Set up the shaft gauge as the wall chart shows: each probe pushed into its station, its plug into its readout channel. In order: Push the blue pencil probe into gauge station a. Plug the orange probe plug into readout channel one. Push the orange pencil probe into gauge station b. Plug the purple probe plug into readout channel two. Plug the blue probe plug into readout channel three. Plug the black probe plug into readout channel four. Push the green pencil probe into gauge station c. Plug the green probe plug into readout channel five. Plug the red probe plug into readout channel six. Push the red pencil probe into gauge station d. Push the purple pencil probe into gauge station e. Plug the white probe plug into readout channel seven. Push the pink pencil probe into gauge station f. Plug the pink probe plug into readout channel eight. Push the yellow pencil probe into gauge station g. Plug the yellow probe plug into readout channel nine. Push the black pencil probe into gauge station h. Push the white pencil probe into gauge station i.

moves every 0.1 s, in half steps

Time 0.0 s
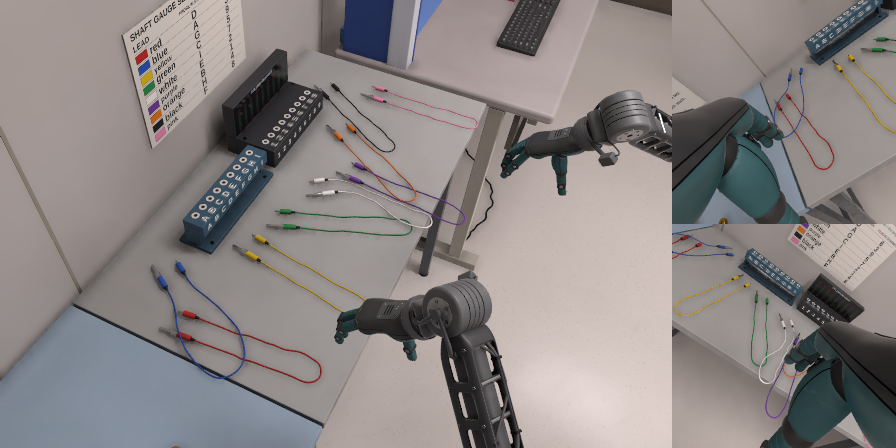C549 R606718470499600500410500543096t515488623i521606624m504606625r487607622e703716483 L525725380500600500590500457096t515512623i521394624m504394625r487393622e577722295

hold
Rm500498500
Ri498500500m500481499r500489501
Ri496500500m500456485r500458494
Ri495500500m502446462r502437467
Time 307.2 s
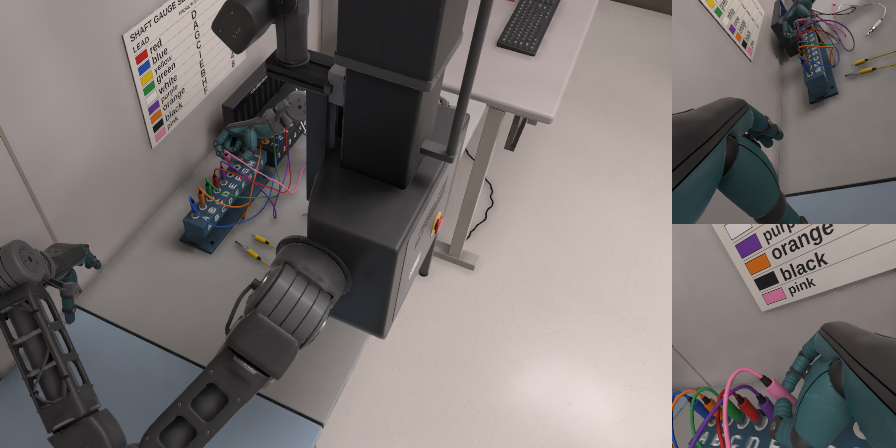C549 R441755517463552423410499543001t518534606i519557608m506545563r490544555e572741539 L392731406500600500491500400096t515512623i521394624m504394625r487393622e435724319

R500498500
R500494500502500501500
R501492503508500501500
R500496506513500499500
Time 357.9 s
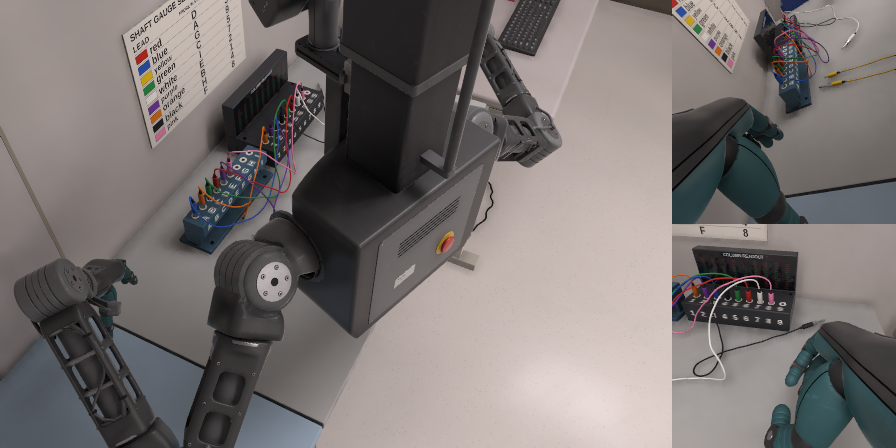C549 R558754587479587456415505552012t517528606i517567608m506543574r490540566e618732515 L411731397500600500491500400096t515512623i521394624m504394625r487393622e453737323

R414544461520464482500e463534511
R405538458524460484500e457536511
R396530454527458485500e451536515
R388520451531456487500e446534517
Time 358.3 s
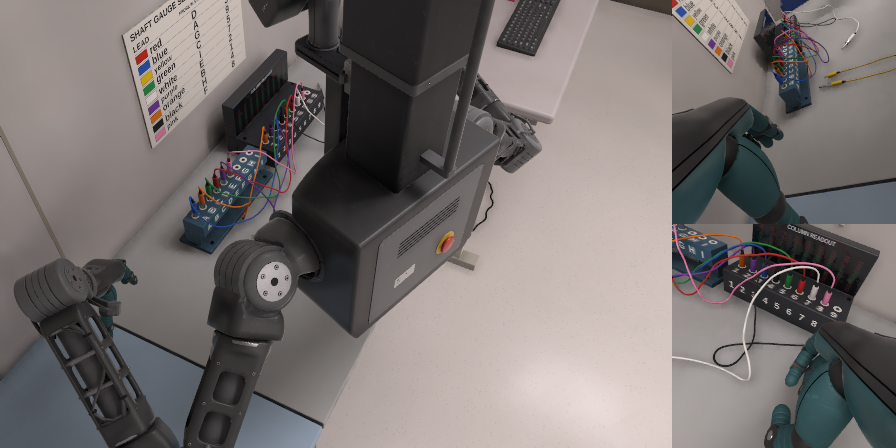C549 R539764579502595469404511526012t517528606i517567608m506543574r490540566e609739518 L411731397500600500491500400096t515512623i521394624m504394625r487393622e453737323

R383508447535454488500e439532519
R378500443536456491500e437528518
R377498436533462494500e437526518
R378498428527468498500e438522516
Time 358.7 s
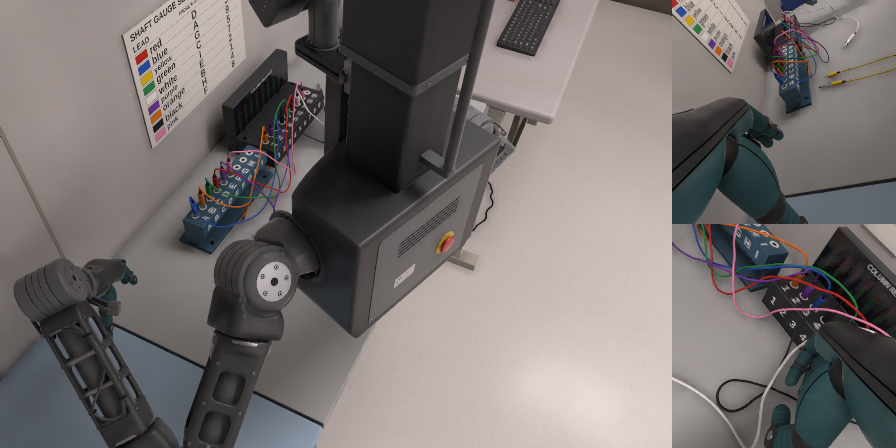C549 R516765569516599495401516500012t517528606i517567608m506543574r490540566e595745522 L411731397500600500491500400096t515512623i521394624m504394625r487393622e453737323

R382500418521474502500
R385500409517478507500
R390496402516478509500e442512509
R397490397516476509500e443506514
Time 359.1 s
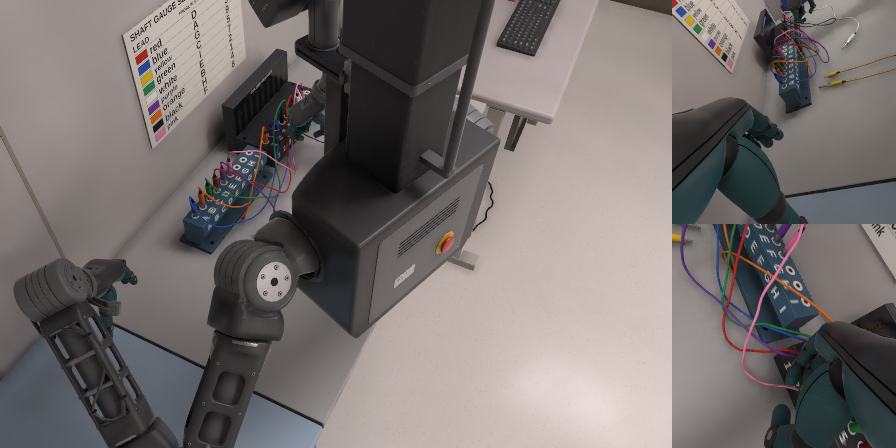C549 R487765548513598516403516482012t517528606i517567608m506543574r490540566e582749525 L411731397500600500491500400096t515512623i521394624m504394625r487393622e453737323

R407484394517476511500e442504511
R416480391516476513500e442504509
R427478387516476515500e445500508
R437476389516476515500e448496507
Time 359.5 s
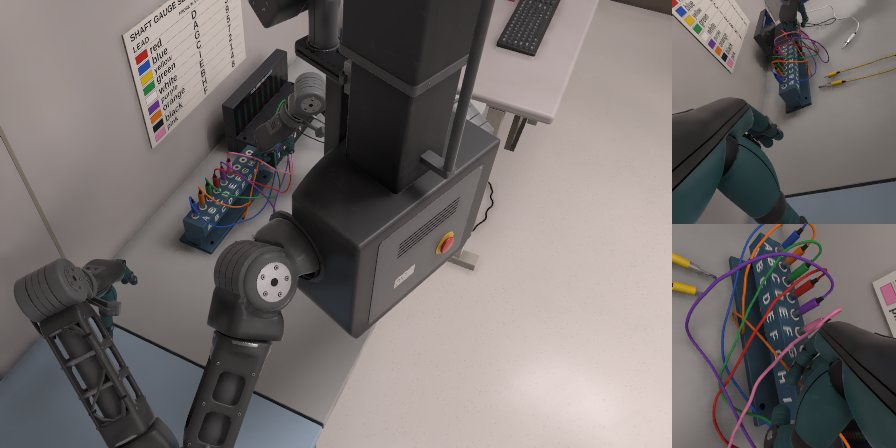C549 R469761528503596528406512468012t517528606i517567608m506543574r490540566e569749528 L411731397500600500491500400096t515512623i521394624m504394625r487393622e453737323

R449476391516476515500e450494508
R458476395513476516500e452492507
R469478399511478515500e457492506
R478482405509478514500e461490506
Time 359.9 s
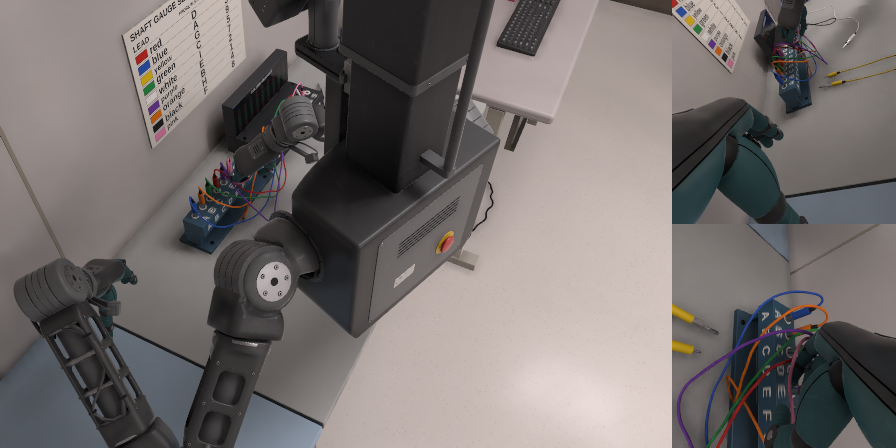C549 R458756505487591539412507453011t517528606i517566608m506543574r490540566e558748529 L411731397500600500491500400096t515512623i521394624m504394625r487393622e453737323

R486486404508478512500e464492503
R495486395504476512500e465492501
R500490392502476512500i499508502e470492501
R500496429503484508500i500503500e476492501
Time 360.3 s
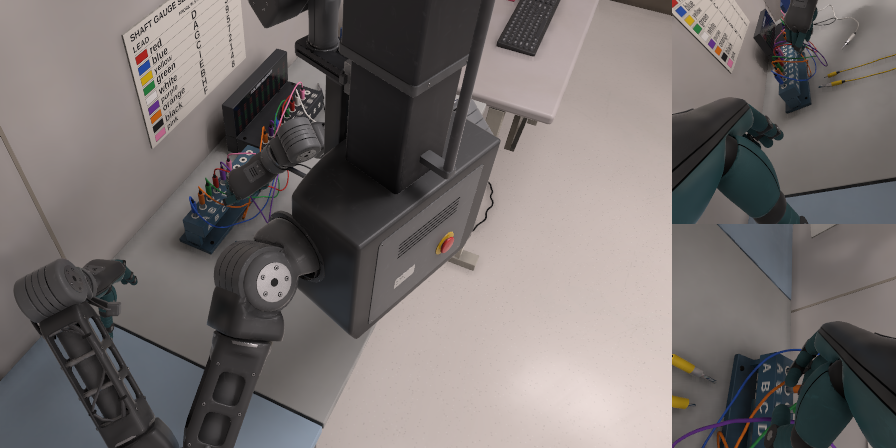C549 R454753483472587541419502441011t517528606i517566608m506543574r490540566e551746530 L411731396500600500491500400096t515512623i521394624m504394625r487393622e453737323

R501498460502488505500e484492502
R502500468501492503500i500499500e486494503
R503502471499494502500e493496501
R502502484e497498501
